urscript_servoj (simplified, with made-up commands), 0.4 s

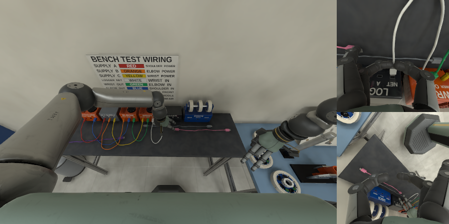R joints 99 96 -103 130 -79 3 -19, 337 -403 163, 5 17 -98, -80 59 6, 15, tips 0 -17 129, 23 103 129, 0 16 131, -23 101 131. L joints 81 17 -106 92 -66 -22 70, 542 38 35, 24 -2 -97, 5 100 -1, 0, tips 0 11 129, 23 -77 145, 0 -6 131, -23 -83 143. Torso joints 839. Base. Head 0 51. Camera 131 -2 700, 63 0 -78, 0 -100 0
right: servoj([1.7294, 1.6700, -1.8045, 2.2711, -1.3807, 0.0485, -0.3288])
right: rq_move(225)
right: set_thumb([0.000, -0.017, 0.129])
right: set_index([0.023, 0.103, 0.129])
right: set_middle([0.000, 0.016, 0.131])
right: set_ring([-0.023, 0.101, 0.131])
left: servoj([1.4172, 0.2954, -1.8582, 1.6011, -1.1453, -0.3854, 1.2281])
left: rq_move(255)
left: set_thumb([0.000, 0.011, 0.129])
left: set_index([0.023, -0.077, 0.145])
left: set_middle([0.000, -0.006, 0.131])
left: set_ring([-0.023, -0.083, 0.143])
set_torso([0.839])
set_base([0.000, 0.000, 0.0000])
set_head([0.0017, 0.8902])

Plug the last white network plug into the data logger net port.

right: servoj([1.7239, 1.6681, -1.8112, 2.2676, -1.3710, 0.0421, -0.3319])
right: set_thumb([0.000, -0.018, 0.129])
right: set_middle([0.000, 0.015, 0.131])
right: set_ring([-0.023, 0.103, 0.128])
left: servoj([1.4268, 0.2788, -1.8754, 1.5470, -1.1196, -0.3685, 1.1848])
left: set_thumb([0.000, 0.007, 0.126])
left: set_index([0.023, -0.078, 0.145])
left: set_middle([0.000, 0.000, 0.127])
set_torso([0.842])
set_head([0.0029, 0.8878])
